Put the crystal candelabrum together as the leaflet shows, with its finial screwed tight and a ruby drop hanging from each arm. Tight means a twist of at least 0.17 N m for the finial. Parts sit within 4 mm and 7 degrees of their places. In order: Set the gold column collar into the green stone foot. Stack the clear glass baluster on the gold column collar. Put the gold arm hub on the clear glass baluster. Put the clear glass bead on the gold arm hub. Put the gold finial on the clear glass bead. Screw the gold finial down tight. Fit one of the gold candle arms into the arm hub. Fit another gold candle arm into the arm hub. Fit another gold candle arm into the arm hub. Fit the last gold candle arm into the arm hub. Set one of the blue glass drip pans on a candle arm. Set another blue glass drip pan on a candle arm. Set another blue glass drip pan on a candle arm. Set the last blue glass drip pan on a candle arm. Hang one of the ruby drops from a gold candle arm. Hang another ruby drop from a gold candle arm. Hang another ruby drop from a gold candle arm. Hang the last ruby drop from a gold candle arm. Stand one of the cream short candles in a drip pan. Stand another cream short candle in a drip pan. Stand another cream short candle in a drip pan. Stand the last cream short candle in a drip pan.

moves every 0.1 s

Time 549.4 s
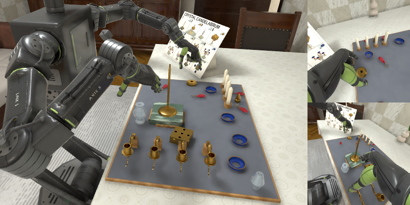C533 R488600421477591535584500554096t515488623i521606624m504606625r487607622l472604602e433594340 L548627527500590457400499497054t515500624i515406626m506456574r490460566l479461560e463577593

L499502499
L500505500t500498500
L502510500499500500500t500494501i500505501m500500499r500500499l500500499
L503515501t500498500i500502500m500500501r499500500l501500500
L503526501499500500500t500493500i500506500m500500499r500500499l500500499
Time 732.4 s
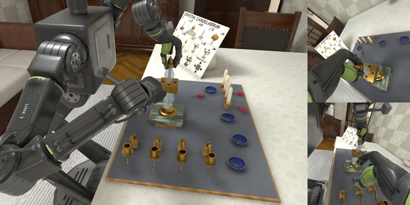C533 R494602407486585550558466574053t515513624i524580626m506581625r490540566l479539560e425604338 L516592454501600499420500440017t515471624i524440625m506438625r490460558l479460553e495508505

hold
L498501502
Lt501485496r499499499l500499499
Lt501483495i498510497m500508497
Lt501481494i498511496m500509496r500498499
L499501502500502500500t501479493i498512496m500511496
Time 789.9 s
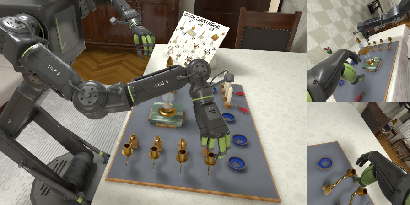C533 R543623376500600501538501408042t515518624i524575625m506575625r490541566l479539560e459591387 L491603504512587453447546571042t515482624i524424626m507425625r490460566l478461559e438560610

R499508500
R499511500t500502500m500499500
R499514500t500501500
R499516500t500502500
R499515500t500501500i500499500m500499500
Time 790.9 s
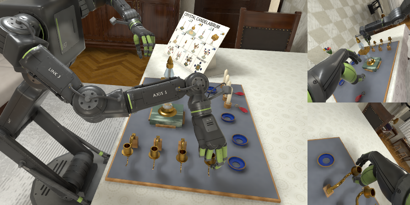C533 R543633376500600501538501408038t515520624i524573625m506573625r490541566l479539560e458595388 L491603504512587453447546571042t515482624i524424626m507425625r490460566l478461559e438560610

hold
hold
Rt500505500i500495500m500495500
hold
Rt500505500i500495500m500495500
Rt500505500i500495500m500495500
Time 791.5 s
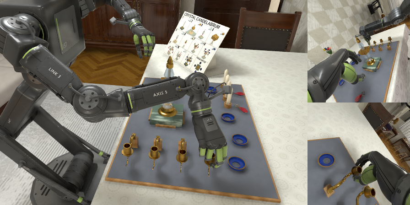C533 R544633377500600501538501408029t516525625i524568625m506568625r490541566l479539560e458595388 L491603504512587453447546571042t515482624i524424626m507425625r490460566l478461559e438560610

Ri500495500m500495500
Rt499505500i500495500m500495500
Rt499505500i500495500m500495500
Rt499500500i500497500m500495500
Rt501507498i499496499m500497499
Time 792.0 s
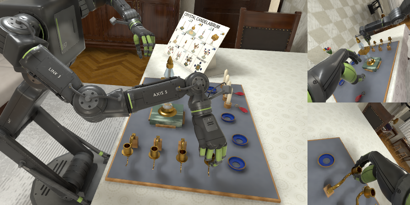C533 R544633376500600501538501408019t515528625i524562626m506561626r490541566l479539560e458595388 L491603504512587453447546571042t515482624i524424626m507425625r490460566l478461559e438560610

Rt503522492i498490496m500491495r500500498l500500498
Rt504535485i497484494m499485492r500500497
Rt505537482i497482492m499484491r500500497l501500497
Rt505536483i497481493m499483492r500500497
Rr500500497l501500497
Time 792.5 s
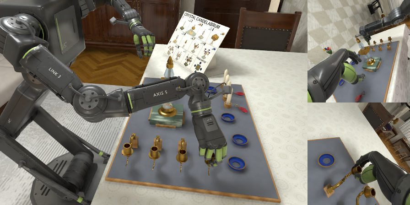C533 R544633377500600501538501408015t515532624i526562625m507561625r490541562l480539556e458595388 L491603504512587453447546571042t515482624i524424626m507425625r490460566l478461559e438560610

Rr500500497
Ri495481492m498483491r500500497l500500498
Rr500501497l500500498
hold
hold
R499500499501500500500i496480492m501485493r500501498l500501499
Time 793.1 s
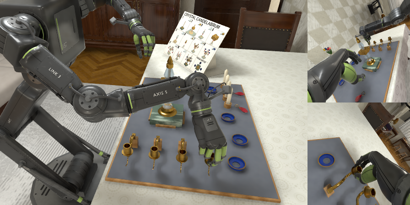C533 R544633377500600501538501408014t515532624i525562625m504559624r490541558l479539553e458595388 L491603504512587453447546571042t515482624i524424626m507425625r490460566l478461559e438560610

R498500499502500500500
R498499498503500500500
R498499498505500499500r499501499l500501499
R499499498506500499500
R499498498506500499500
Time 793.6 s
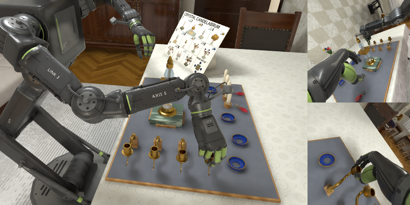C533 R543633376501600507538506408013t515532624i526562625m504558624r490542556l479541551e457595387 L491603504512587453447546571042t515482624i524424626m507425625r490460566l478461559e438560610

R499497498
R499497499502500500500
R499496499i494479491m501487493l500501500
hold
hold
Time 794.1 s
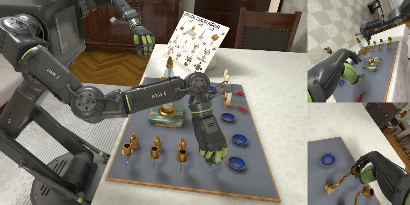C533 R543632376501599510538509408014t514532624i525562625m505558624r490543556l478542551e457595386 L491603504512587453447546571042t515482624i524424626m507425625r490460566l478461559e438560610

hold
R499499499499500500500
R499500499498500500500
R499501499495500500500
R499503500494500501500
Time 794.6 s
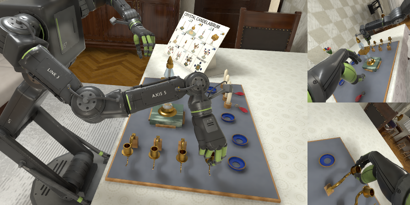C533 R543632376501600505538504408013t514532624i525562625m505558624r490543556l478542551e458595387 L491603504512587453447546571042t515482624i524424626m507425625r490460566l478461559e438560610

R499503500495500501500
R499503500496500501500
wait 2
Rt505527489i496483493m500490495
Rt502509497i499494498m500497498
Rt500499500i500501500m500501500
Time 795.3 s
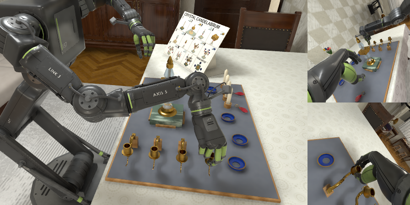C533 R543633376499600500538501408014t514532624i525563626m505559624r490543556l478542551e458595388 L491603504512587453447546571042t515482624i524424626m507425625r490460566l478461559e438560609

Rt500497500i500503500m500503500
Rt500495500i500504500m500505500
Rt501487500i500512499m501515500r500500503l501498502
Ri499509500m501513501r500499504l500499503
Rt501494501i499505500m501508501r500498507l501498505
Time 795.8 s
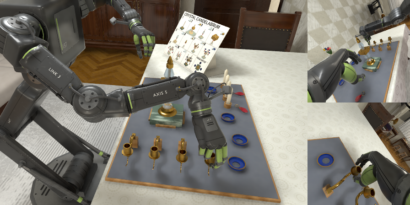C533 R543633376499600500538501408038t514520624i525574625m505572625r490542559l478541553e458595388 L491603504512587453447546571042t515482624i524424626m507425625r490460566l478461559e438560609

Rr500499504l500499503
Rr500501503
Rr500500502l500500502
Rr500500502
hold
Rr500499501l500500502
hold
Rr500499501l501500501
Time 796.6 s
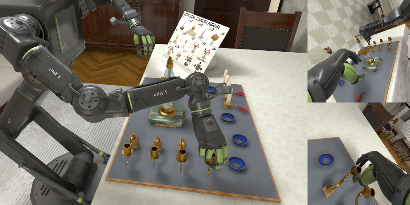C533 R543633376499600500538501408041t515519625i524575625m506574625r490540565l478539559e458595388 L491603504512587453447546571042t515482624i524424626m507425625r490460566l478461559e438560610

R499498500
R499495500500499500500t500501500i500499500
R500490500500497500500
R500486501500495499500t500502500m500499500
R500484503500492499500t500501500
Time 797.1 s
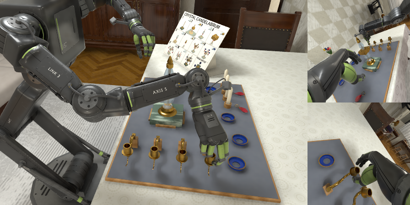C533 R544629377500600500542500409039t515520625i524574625m506574625r490540566l479539559e458594387 L491603504512587453447546571042t515482624i524424626m507425625r490460566l478461559e438560610

R499487504501490500500t500502500i500499500
R499491507501488500500t500501500e496495490
R500496509501486499500m500499500
R501499511502485499500
R501500512502484499500i500499500
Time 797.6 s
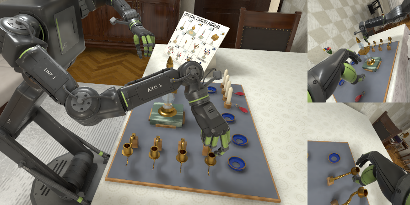C533 R544624381500600502562501422037t515521625i524573625m506573625r490540566l479539559e455594382 L491603504512587453447546571042t515482624i524424626m507425625r490460566l478461559e438560610

R501500511502483498500
R501501511502483498500t500502500
R500501512501484499500t500501500i500499500m500499500
R501500512501484499500t500502500
R501500512502484499500t500500499
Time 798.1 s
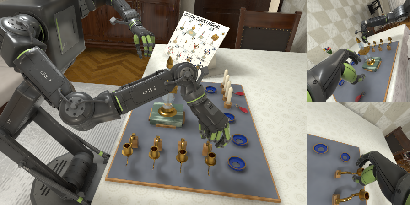C533 R545624388501600505583501445034t515522625i524571625m506572625r490540566l479539559e452596379 L491603504512587453447546571042t515482624i524424626m507425625r490460566l478461559e438560610

R501501512502484499500t500501500i500499500m500499500
R501502512502484498500
R501504512502484498500
R500508511502485499500m500499500
R500512510502487499500t500502500
